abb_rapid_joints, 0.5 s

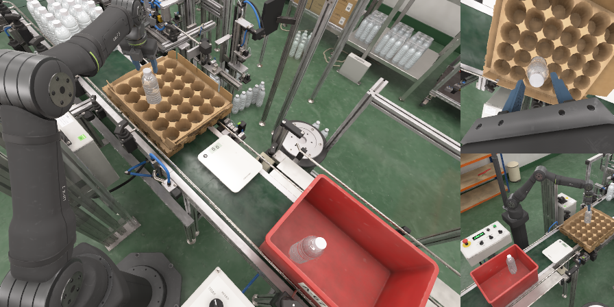R joints -37 47 50 0 74 0, 593 424 223, 11 8 -99, 60 -80 0, 55. Camera 244 -265 846, 43 30 -85, 69 -72 9
MoveAbsJ [-36.6,47.5,50.1,-0.1,74.5,-0.1], vmax, fine, tool0;
g_MoveTo 54.5;

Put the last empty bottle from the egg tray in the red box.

MoveAbsJ [-36.5,48.3,51.0,-0.1,72.7,-0.2], vmax, fine, tool0;
g_MoveTo 21.5;
